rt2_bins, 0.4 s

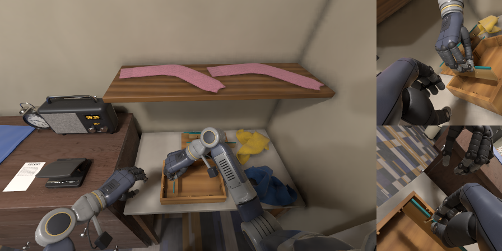R 417 34 895, 2 15 -99, -19 97 14, 0, tips 15 42 123, 20 55 125, 3 52 125, -13 50 122, -27 51 109. L 369 152 937, 37 -29 -88, -70 54 -47, 29, tips 15 -25 124, 21 -69 125, 4 -69 125, -12 -70 122, -28 -72 109. Base. Head -3 44. Camera 114 -4 1473, 71 -4 -70, -5 -100 0

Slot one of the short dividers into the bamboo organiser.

0 127 128 124 128 128 128 254 127 127 129 128 127 128 128 128 128 128 127 127 128 128 128 128 128 128 128 128 128 177 128 128 128 128 128 128 128 128 128 128 128 128 128 128 128 128 128 128 128 128
